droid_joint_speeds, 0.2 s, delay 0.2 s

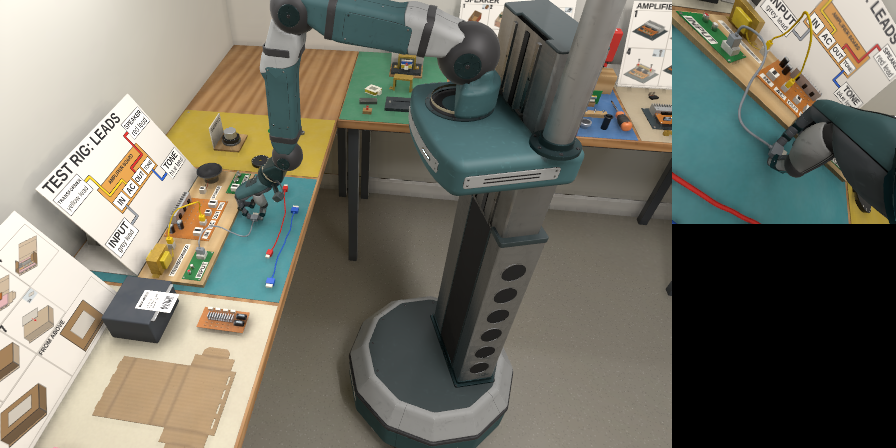R joints 21 72 106 -35 -3, 530 -162 818, -1 -3 -100, 95 -31 0, 9, tips 15 29 124, 16 61 126, 6 44 72. Torso joints 830. Base. Camera 425 836 1711, -9 -72 -69, -99 14 -2

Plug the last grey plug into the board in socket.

[-0.04, 0.01, 0.03, -0.14, -0.70, 0.94, 0.000, 0.000, 0.000, 0.000, 0.000, 0.000, 0.000, 0.000, 0.000, 0.000, 0.000, 0.000, 0.00]
